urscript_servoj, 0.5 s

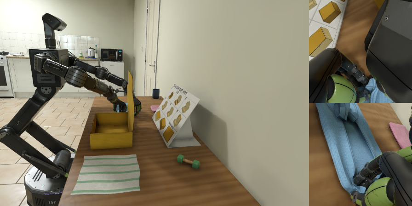R joints 82 49 -112 107 54 -31 33, 469 -141 18, 1 1 -100, 72 69 1, 11, tips 15 33 124, 21 60 126, 4 59 125, -13 52 121, -28 55 110. L joints 69 -6 -82 43 78 -45 -16, 576 -137 17, 0 0 -100, -50 87 0, 7, tips 15 -31 125, 21 -52 126, 4 -54 125, -13 -52 122, -28 -56 109. Torso joints 380. Base. Camera 458 -1440 511, 20 94 -29, 98 -19 5
servoj([1.4307, 0.8588, -1.9501, 1.8609, 0.9481, -0.5356, 0.5758]) # right
rq_move(225) # right
set_thumb([0.015, 0.033, 0.124]) # right
set_index([0.021, 0.060, 0.126]) # right
set_middle([0.004, 0.059, 0.125]) # right
set_ring([-0.013, 0.052, 0.121]) # right
set_little([-0.028, 0.055, 0.110]) # right
servoj([1.1993, -0.1021, -1.4387, 0.7496, 1.3574, -0.7851, -0.2706]) # left
rq_move(236) # left
set_thumb([0.015, -0.031, 0.125]) # left
set_index([0.021, -0.052, 0.126]) # left
set_middle([0.004, -0.054, 0.125]) # left
set_ring([-0.013, -0.052, 0.122]) # left
set_little([-0.028, -0.056, 0.109]) # left
set_torso([0.380])
set_base([0.000, 0.000, 0.0000])

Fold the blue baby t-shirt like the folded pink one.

servoj([1.4287, 0.8570, -1.9558, 1.8568, 0.9538, -0.5372, 0.5715]) # right
rq_move(255) # right
set_thumb([0.015, 0.043, 0.124]) # right
set_index([0.021, 0.052, 0.125]) # right
set_middle([0.004, 0.050, 0.125]) # right
set_ring([-0.013, 0.047, 0.122]) # right
set_little([-0.027, 0.049, 0.110]) # right
servoj([1.1934, -0.1045, -1.4380, 0.7400, 1.3602, -0.7812, -0.2804]) # left
rq_move(255) # left
set_thumb([0.016, -0.045, 0.122]) # left
set_index([0.021, -0.046, 0.124]) # left
set_middle([0.004, -0.050, 0.124]) # left
set_ring([-0.013, -0.047, 0.122]) # left
set_little([-0.028, -0.050, 0.109]) # left
set_base([0.000, 0.000, -0.0001])
